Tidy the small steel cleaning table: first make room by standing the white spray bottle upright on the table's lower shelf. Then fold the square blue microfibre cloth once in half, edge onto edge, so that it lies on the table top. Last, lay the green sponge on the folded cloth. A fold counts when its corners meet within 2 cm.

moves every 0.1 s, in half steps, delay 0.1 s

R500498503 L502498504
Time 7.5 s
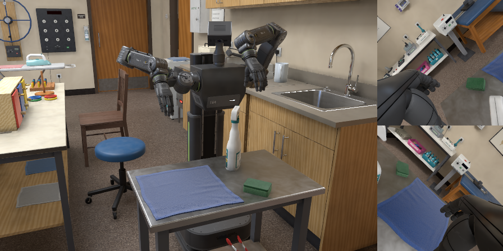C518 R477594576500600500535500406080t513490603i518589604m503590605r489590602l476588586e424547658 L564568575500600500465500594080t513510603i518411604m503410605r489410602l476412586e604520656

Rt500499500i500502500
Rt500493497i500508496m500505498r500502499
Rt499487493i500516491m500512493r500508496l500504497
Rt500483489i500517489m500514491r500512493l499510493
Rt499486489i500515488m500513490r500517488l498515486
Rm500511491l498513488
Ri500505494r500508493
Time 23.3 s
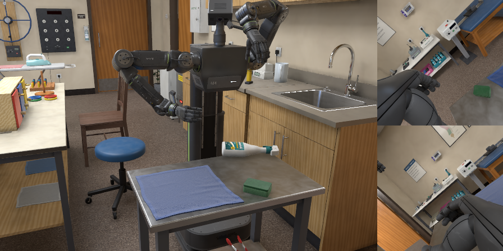C518 R512604610600506503503500400045t516510604i518568605m503568605r490585600l479571588e420549639 L564539575500600500465500594080t513510603i518411604m503410605r489410602l476412586e604494656

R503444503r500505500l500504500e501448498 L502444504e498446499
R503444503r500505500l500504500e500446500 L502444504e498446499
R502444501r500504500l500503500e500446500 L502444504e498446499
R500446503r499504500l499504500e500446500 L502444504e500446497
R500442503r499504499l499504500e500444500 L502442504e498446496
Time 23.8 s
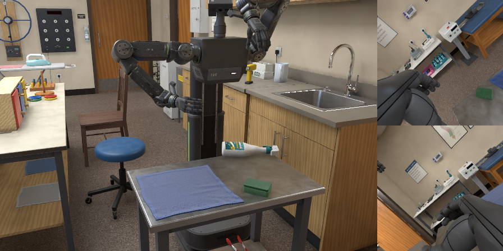C518 R512593610600506503503500400045t516510604i518568605m503568605r489592601l478577588e420539639 L564528575500600500465500594080t513510603i518411604m503410605r489410602l476412586e604483657

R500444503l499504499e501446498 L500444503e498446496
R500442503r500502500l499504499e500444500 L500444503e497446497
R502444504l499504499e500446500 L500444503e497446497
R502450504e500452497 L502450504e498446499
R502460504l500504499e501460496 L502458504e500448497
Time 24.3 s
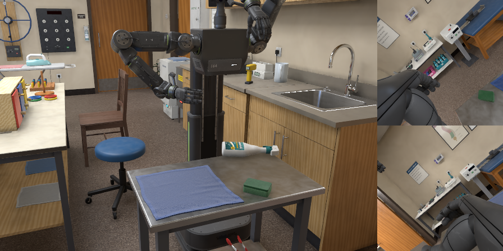C518 R512582610600506503503500400045t516510604i518568605m503568605r489596600l476585587e420527639 L564517575500600500465500594080t513510603i518411604m503410605r489410602l476412586e604472656

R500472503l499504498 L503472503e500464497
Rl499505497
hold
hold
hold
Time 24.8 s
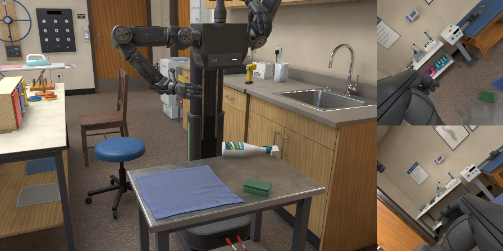C518 R512578610600506503504500400045t516510604i518568605m503568605r489596600l475590584e421522639 L564513574500600500465500594080t513510603i518411604m503410605r489410602l476412586e604465656

hold
R519516492496504505500
R539536480492508509500
R563560464489512517500 L502498504
R577576452485516521500
R587588447484518526500
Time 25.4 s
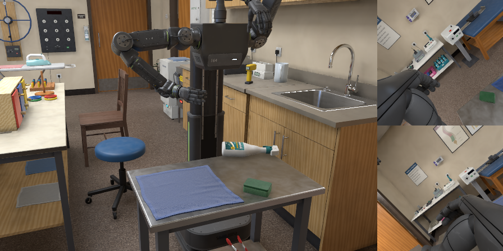C518 R518584606599512499499496400045t516510604i518568605m503568605r489596600l475591584e422530636 L564513575500600500465500594080t513510603i518411604m503410605r489410602l476412586e604465656

R591592445483518527500
R596594449483518530500
R599592451485518531500
R604592461489518532500
R609590470494518536500
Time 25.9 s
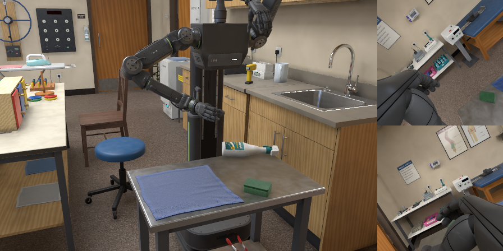C518 R536603594595529485489484402045t516510604i518568605m503568605r489596600l475591584e433556628 L564513574500600500465500594080t513510603i518411604m503410605r489410602l476412586e604465656

R615586485500518538500e614602471
R622580499506516541500e624592471
R625572517513514541500e631582475
R627564531519514544500e639574481
R621554541522510546500e638564491
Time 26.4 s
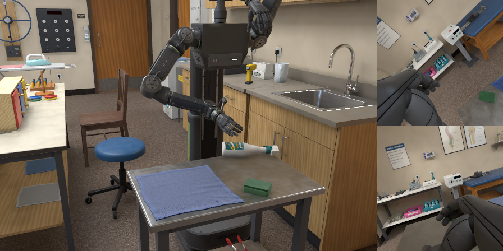C518 R559621591582552476483482403045t516510604i518568605m503568605r489596600l475591584e455577622 L564513574500600500465500594080t513510603i518411604m503410605r489410602l476412586e604465656

R612548547523508547500e634562513
R600542545521504548500e621558531
R585540541521502548500e613554545
R568536537518498548500e602544549
R554534531518496548500e591536550
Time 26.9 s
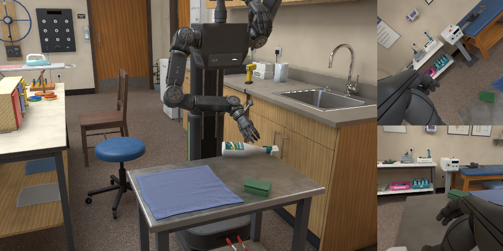C518 R580632599560578482482491402045t516510604i518568605m503568605r489596600l475591584e481590625 L564513575500600500465500594080t513510603i518411604m503410605r489410602l476412586e604465656

R541530528515492548500e582528551
R532528524513490547500e575524553
R525524520512490546500e571526571
R519522518511490540500e569528589
R514518514508492532500e562522592
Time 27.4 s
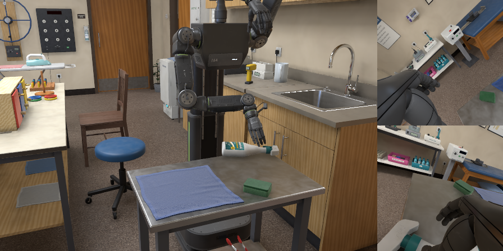C518 R587638604533594494489497401045t516510604i518568605m503568605r489596600l475591584e498596636 L564513575500600500465500594080t513510603i518411604m503410605r489410602l476412586e604465656

R508514512505494525500e551514577
R504510508503496515500e535506549
R501504506501498508500
hold
hold
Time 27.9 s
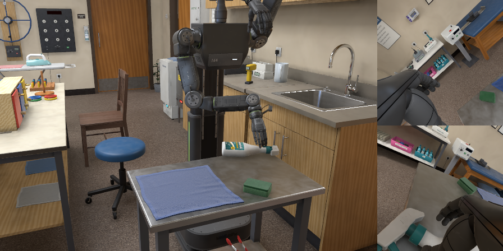C518 R588641606519598499493500400045t516510604i518568605m503568605r489596600l475591584e507599649 L564513575500600500465500594080t513510603i518411604m503410605r489410602l476412586e604465656

hold
hold
R500508500
R500520500500502500500
R500534500e502498491
R499544502e503498490
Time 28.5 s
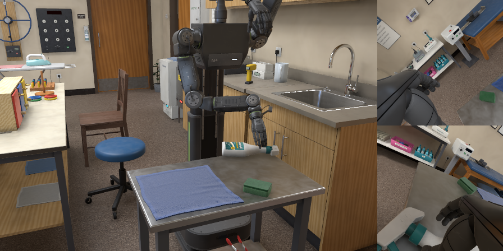C518 R588642606519598498493500400045t516510604i518568605m503568605r489596600l475591584e507599650 L564513575500600500465500594080t513510603i518411604m503410605r489410602l476412586e604465656

R499546502500502500500e503498490
R499542502e504496488
R499534502500502500500e504496488
R499526502
R497516500
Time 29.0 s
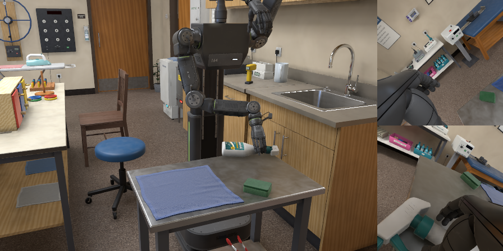C518 R588651606519598498492500400045t516510604i518568605m503568605r489596600l475591584e508599648 L564513575500600500465500594080t513510603i518411604m503410605r489410602l476412586e604465656

Rt500500501
Rt499501501
hold
hold
Rt497502500i500493500m500494500
Rt497515499i501493501m499493502
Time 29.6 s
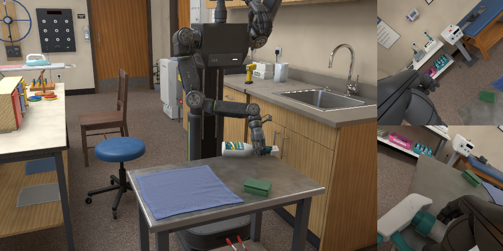C518 R588653606519598498491500400044t515511605i518568605m503568605r489596600l475591584e508599647 L564513575500600500465500594080t513510603i518411604m503410605r489410602l476412586e604465656

Rt498522499i501493501m499491501
Rt500521499i500493501m500490500
Rt501519497i500491500m501489498
Rt503525492i499490499m501488497
Rt503527490i499488498m501487496
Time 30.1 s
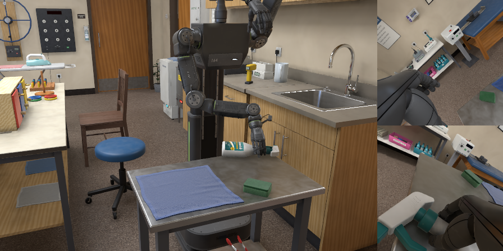C518 R588653606519598498491500400017t513529605i519560607m503558607r489596600l475591584e508599647 L564513575500600500465500594080t513510603i518411604m503410605r489410602l476412586e604465656

Rt502527490
Rt501526490
Rt500524491
Rt499521492
R499498502
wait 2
R512498494e513494484
R524496486e526486467
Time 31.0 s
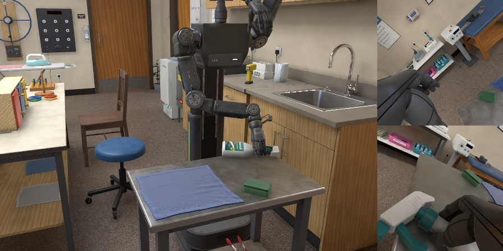C518 R588653606519598498491500400015t512531606i519561607m503557607r489596600l475591584e508599647 L564513575500600500465500594080t513510603i518411604m503410605r489410602l476412586e604465656

R543496476e545476454
R554494469e556466450
R556494466e562462452
R552492468e558462460
R541494474e551468472
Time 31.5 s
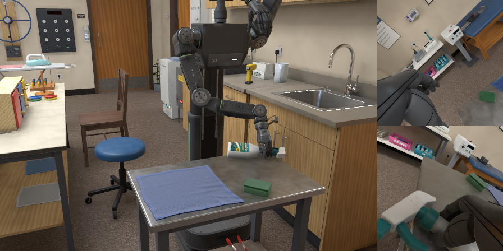C518 R596653601519598498491500400014t511531606i518560607m503556607r489596600l475591584e516594640 L564513574500600500465500594080t513510603i518411604m503410605r489410602l476412586e604465656

R532492482
R519494489
hold
hold
hold
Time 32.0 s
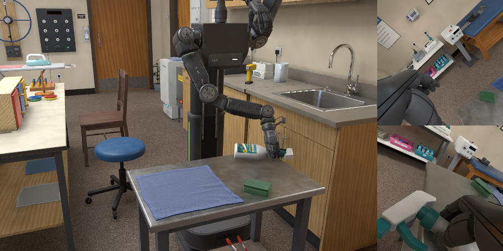C518 R602653597519598498491500400014t511531606i518560607m503556607r489596600l475591584e524590636 L564513575500600500465500594080t513510603i518411604m503410605r489410602l476412586e604465656

hold
hold
hold
R497496500
R496494499
hold
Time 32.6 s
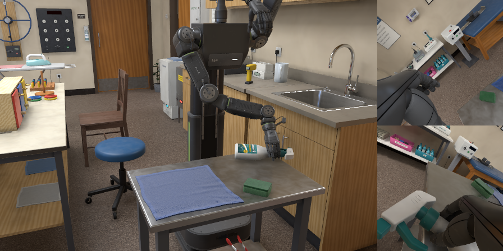C518 R602653597519598498491500400014t511531606i519560607m503556607r489596600l475591584e524590636 L564513575500600500465500594080t513510603i518411604m503410605r489410602l476412586e604465656

hold
hold
R496484502499500492500
R496472502498500483500
R496456502496500473500e449516487
R493444502495500468500
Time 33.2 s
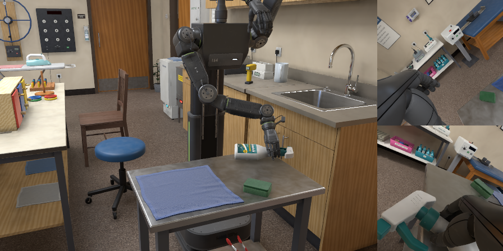C518 R602651596522597498491500400014t511531606i519560607m503556607r489596600l475591584e521591636 L564513575500600500465500594080t513510603i518411604m503410605r489410602l476412586e604465656

R492438504495500462500
R489436504494500459500e432522504
R486436504494500459500
R482434503494500459500
R478434505493500461500
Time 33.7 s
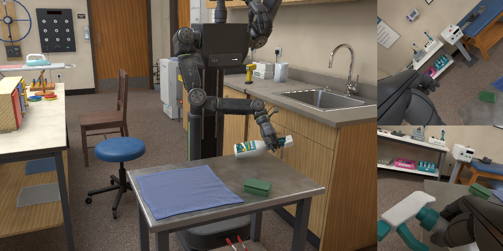C518 R601639596546589494490499400013t511532606i519560607m503556607r489596600l475591584e509595635 L564513575500600500465500594080t513510603i518411604m503410605r489410602l476412586e604465656

R475436505494500459500
R472442506494498459500
R469446506494498459500
R467448506493500461500
R464452507493500461500
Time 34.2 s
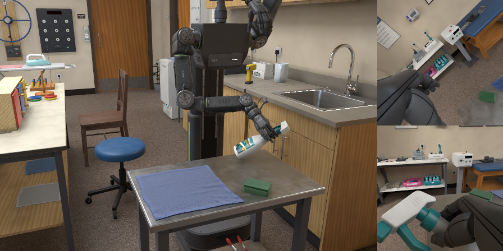C518 R597627597569572491490497401013t510532605i519559607m503556607r489596600l475591584e495597638 L564513575500600500465500594080t513510603i518411604m503410605r489410602l476412586e604465656

R462454508494500459500
R461458507493500458500
R460462508493500458500
R458464507493500458500
R457468509494500459500
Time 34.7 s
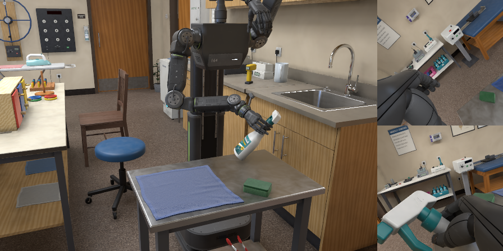C518 R590617598586550488489496401011t509532605i518559607m503555607r489596600l475591584e482598643 L564513574500600500465500594080t513510603i518411604m503410605r489410602l476412586e604465656

R454470509493500461500
R451474509493500461500
R451476509492500460500
R450482511493500458500
R450488511493500461500e489502584
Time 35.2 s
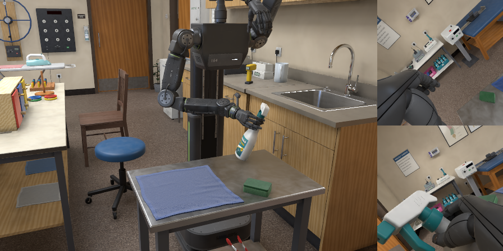C518 R581611599596523487487495401010t508533605i518558607m503553606r489596600l475591584e473599656 L564513574500600500465500594080t513510603i518411604m503410605r489410602l476412586e604465656

R449494512496500463500e470492527
R450494511496500463500t507498500m500494498e451482468
R453492511495500462500t510491501e447478444
R457488509495498465500t511488501
R464488509496498471500t508494500m500496498
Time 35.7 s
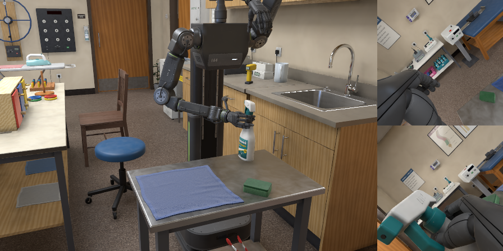C518 R571608601599496485485495401007t514531605i518553606m504548605r489596600l475591584e466598661 L564513575500600500465500594080t513510603i518411604m503410605r489410602l476412586e604465656

R474488510495498478500t502503498i500495499m500495497
R485492509497500485500t496512497i500494499
hold
R497496503500500497500t495510498m500498499
Rt496508498
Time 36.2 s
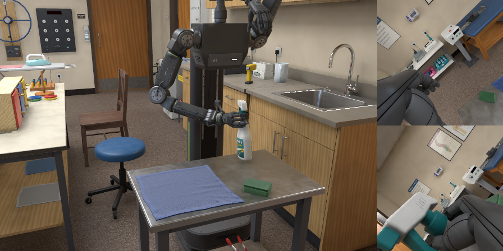C518 R566606602597481486485494401006t515527604i518550606m504542602r489596600l475591584e462595655 L564513575500600500465500594080t513510603i518411604m503410605r489410602l476412586e604465656

Rt498506498
Rt501505499i500494498
Rt502505499i499493498
Rt504505499
R503500505
hold
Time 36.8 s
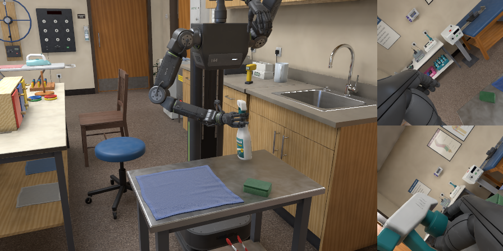C518 R565606602597481487485495401003t512529604i518548606m504541601r489596600l475591584e462595655 L564513574500600500465500594080t513510603i518411604m503410605r489410602l476412586e604465656

R503500505
hold
hold
R504500495
R509500486
R515502476
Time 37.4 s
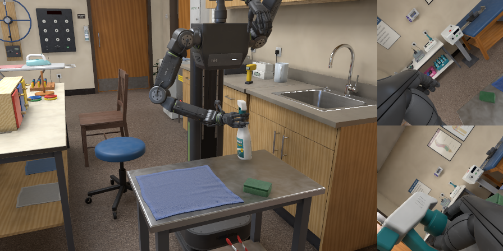C518 R566606602597481487485494401002t514529604i517547606m504541601r489596600l475591584e462595655 L564513574500600500465500594080t513510603i518411604m503410605r489410602l476412586e604465656

R518502468
R518502465
R516504467
R513502474
R511502480
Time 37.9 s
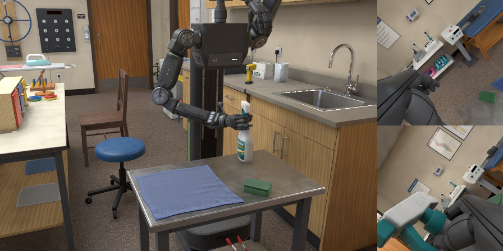C518 R569607595597481487485495401002t516529604i517547606m504541601r489596600l475591584e466596651 L564513574500600500465500594080t513510603i518411604m503410605r489410602l476412586e604465656

hold
hold
hold
hold
Rt496507499i500493497m501494494
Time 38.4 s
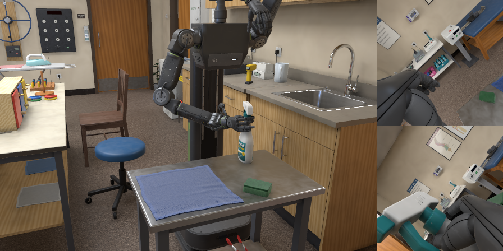C518 R570608593597481487485495401002t516529604i517547606m504541601r489596600l475591584e468596650 L564513574500600500465500594080t513510603i518411604m503410605r489410602l476412586e604465656

Rt496518494i500492497m501489492
Rt495519493m501491492
Rt495518493m502490490
Rt494515494i500492497m500490490
Rm499490490
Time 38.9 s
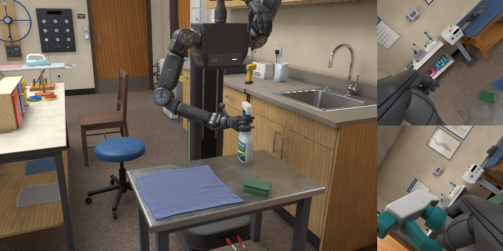C518 R570608593597481486485495401000t513535603i517546605m504534595r489596600l475591584e468596650 L564513574500600500465500594080t513510603i518411604m503410605r489410602l476412586e604465656

Rt496512495m499490489
hold
hold
R500486503
R500474503
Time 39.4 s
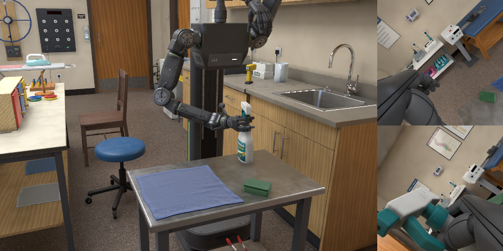C518 R570608593597481487485495401000t513536603i518545604m504532592r489596600l475591584e468596649 L564513574500600500465500594080t513510603i518411604m503410605r489410602l476412586e604465656

R500460503
R500454503t502511496
R500456503t504511496i500494497
R502464504
R500474503t503511496
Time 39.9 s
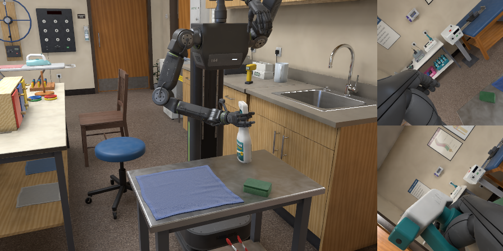C518 R570602593597481487485495401000t513537602i518544604m504529589r489596600l475591584e467596652 L564513574500600500465500594080t513510603i518411604m503410605r489410602l476412586e604465656

Rt503512495l501498502
hold
R500494503
R500494503
Rt502511495l498504498
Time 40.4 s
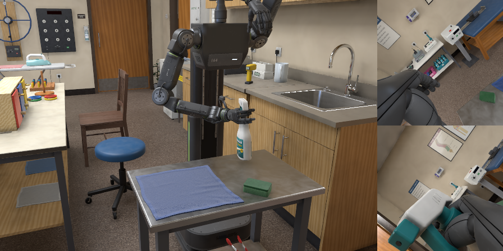C518 R570599593597480487485495401000t514538602i519544604m503526586r489596600l476589585e466597653 L564513574500600500465500594080t513510603i518411604m503410605r489410602l476412586e604465656

Rl498506496
R496494505l497506496
R487492510499502504500
R474488520499506504500l500501500
R458484530499508502500l501498502
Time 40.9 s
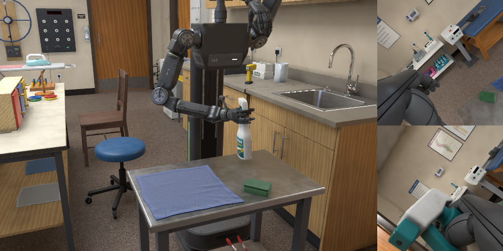C518 R569598593597480486485495401000t514538602i519545604m503526586r489596600l473595581e466596653 L564513574500600500465500594080t513510603i518411604m503410605r489410602l476412586e604465656

R442482540499510502500
R427478546499512502500
R418478550499514502500e429466543
R413480553499514502500e426460540
R412486555500514500500e426454538
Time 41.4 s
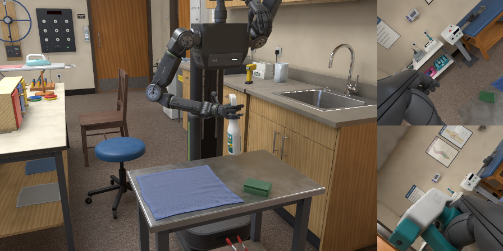C518 R557595600596481479478494403000t514538602i519545604m503526586r489596600l474592583e456593662 L564513575500600500465500594080t513510603i518411604m503410605r489410602l476412586e604465656

R411490556500514500500l501499501e430450539
R411494556500516500500l502499501
R411498556499516502500
R412506555499516502500
R412516552497518500500l500502498
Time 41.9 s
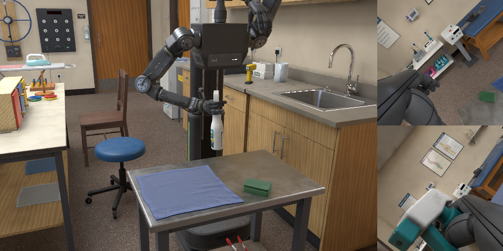C518 R539594610593481469468495405000t514538602i519545604m503526585r489596600l476590584e441583670 L564513574500600500465500594080t513510603i518411604m503410605r489410602l476412586e604465656

R418526547497518500500l498504497
R430536539497518500500
R446538531499516502500
R461536523500514500500
R476526517500510500500
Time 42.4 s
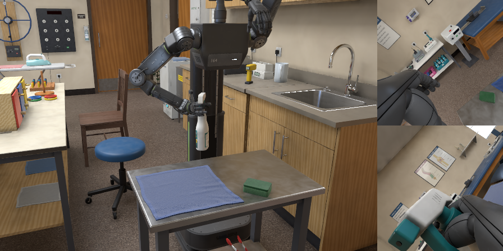C518 R523600618589481459457494410000t514538602i519545604m503526585r489596600l475592583e435575676 L564513574500600500465500594080t513510603i518411604m503410605r489410602l476412586e604465656

hold
R495504506
hold
hold
Rl500498502
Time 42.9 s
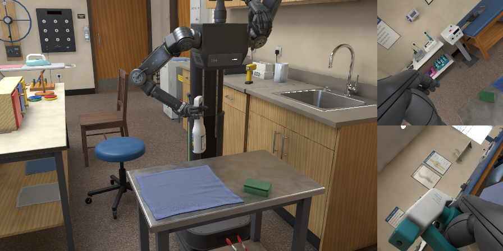C518 R520603620587480455453494412000t514538602i519545604m503526585r489596600l475593583e435575678 L564513574500600500465500594080t513510603i518411604m503410605r489410602l476412586e604465656

Rl501497502
R503500503500500503500l501496502 L502502504
R503506503l501497502e498508499 L502508504e498510499
R502514504l500499501e498516499 L502516504e498518499
R502522504l499501500e498526499 L502524504e498528499
